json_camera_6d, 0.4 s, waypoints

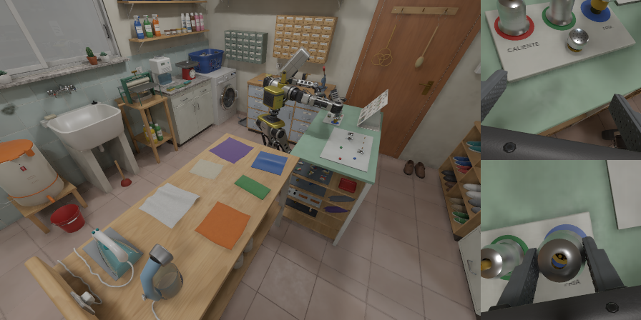R 923 -433 1904, 35 84 42, -49 54 -68, 46. L 867 -598 2104, 33 93 -15, -90 27 -34, 110. Base. Camera 1797, 1 -78 -63
{"right": {"position": [0.923, -0.433, 1.904], "rotation": [0.797, -0.033, -0.603, -0.492, 0.543, -0.681], "gripper": 0.046}, "left": {"position": [0.867, -0.598, 2.104], "rotation": [0.278, -0.250, -0.928, -0.900, 0.268, -0.342], "gripper": 0.110}, "base": [0.000, 0.000, 0.000]}

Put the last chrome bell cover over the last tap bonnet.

{"right": {"position": [0.924, -0.428, 1.905], "rotation": [0.797, -0.034, -0.603, -0.493, 0.541, -0.681], "gripper": 0.042}, "left": {"position": [0.867, -0.598, 2.104], "rotation": [0.278, -0.250, -0.928, -0.900, 0.269, -0.342], "gripper": 0.110}, "base": [0.000, 0.000, 0.000]}
